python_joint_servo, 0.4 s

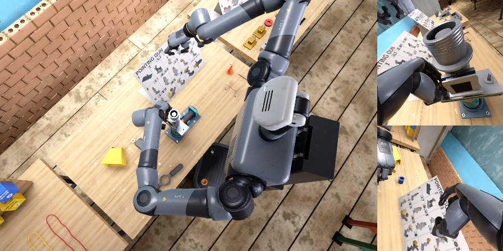R joints 40 121 -60 135 89 -23 17, 469 -369 335, 1 0 -100, 94 34 1, 16, tips 17 24 108, 26 68 109, 6 44 75, -13 40 66. L joints 65 33 -79 96 96 -49 -27, 449 -96 183, -17 2 -99, 10 99 0, 19, tips 17 -29 124, 25 -65 125, 6 -64 125, -13 -40 67. Torso joints 748. Base. Camera 229 252 1302, 8 -28 -96, -96 -28 0
right.servo_j([0.697, 2.118, -1.047, 2.348, 1.553, -0.405, 0.296])
right.gripper.move(0.016)
right.move_thumb(0.017, 0.024, 0.108)
right.move_index(0.026, 0.068, 0.109)
right.move_middle(0.006, 0.044, 0.075)
right.move_ring(-0.013, 0.040, 0.066)
left.servo_j([1.142, 0.577, -1.375, 1.680, 1.680, -0.856, -0.479])
left.gripper.move(0.019)
left.move_thumb(0.017, -0.029, 0.124)
left.move_index(0.025, -0.065, 0.125)
left.move_middle(0.006, -0.064, 0.125)
left.move_ring(-0.013, -0.040, 0.067)
torso.move(0.748)
base.move(0.000, 0.000, 0.000)

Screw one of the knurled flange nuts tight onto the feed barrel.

right.servo_j([0.697, 2.123, -1.048, 2.351, 1.554, -0.402, 0.295])
right.move_thumb(0.017, 0.023, 0.108)
left.servo_j([1.227, 0.242, -1.287, 1.200, 1.918, -1.448, -1.351])
left.gripper.move(0.001)
left.move_thumb(0.017, -0.039, 0.121)
left.move_index(0.025, -0.061, 0.123)
left.move_middle(0.006, -0.060, 0.123)
left.move_ring(-0.013, -0.040, 0.062)
